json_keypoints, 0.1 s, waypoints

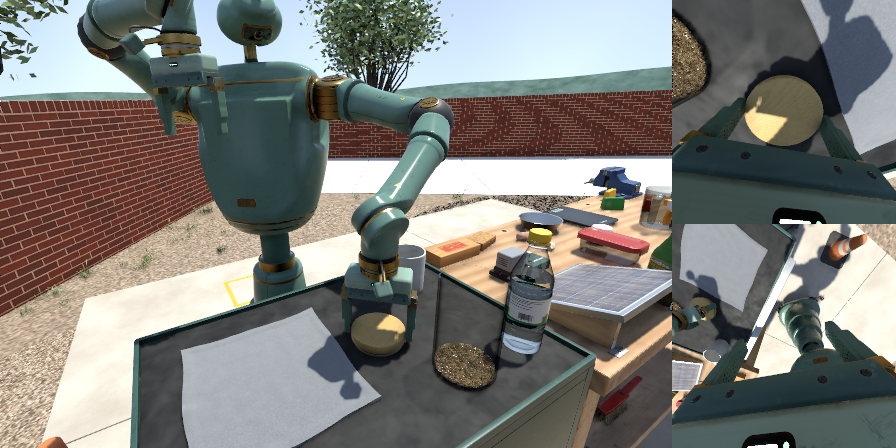R 404 78 381, 0 0 -100, -5 -100 0, 109. L 446 432 25, -1 -1 -100, 0 -100 1, 101. Camera 948 513 420, -90 -27 -35, -28 96 -4
{"right": {"points": [404.1, 78.3, 501.1, 407.1, 142.6, 381.1, 400.8, 14.0, 381.1]}, "left": {"points": [446.6, 432.7, 144.8, 445.9, 371.2, 25.3, 445.5, 492.5, 24.4]}}

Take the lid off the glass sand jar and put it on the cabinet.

{"right": {"points": [404.2, 78.4, 501.0, 426.7, 120.9, 381.0, 381.2, 36.0, 381.1]}, "left": {"points": [445.8, 431.5, 150.0, 445.9, 367.8, 30.0, 445.7, 495.0, 30.0]}}
